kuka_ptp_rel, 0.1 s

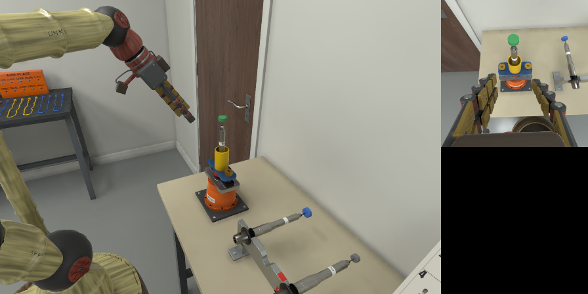R joints -32 -32 15 106 -23 64 44, 419 129 1217, 56 -7 -82, -12 -99 0, 62. Torso joints 55. Camera 130 -501 1506, 47 72 -51, 84 -54 2

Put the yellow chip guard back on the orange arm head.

END
